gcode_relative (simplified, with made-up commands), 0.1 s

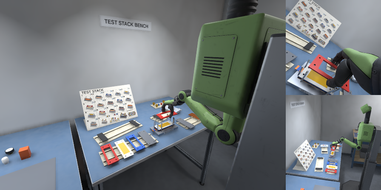R 472 -147 129, 16 0 -99, 99 2 16, 53, tips 15 13 124, 23 81 125, 6 81 125, -10 43 56. Base. Camera -168 426 559, 82 -47 -32, -50 -87 1

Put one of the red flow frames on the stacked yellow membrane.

G91 G1 X0.3 Y1.0 Z-1.1 A0.0 B0.0 C0.0 S38.4
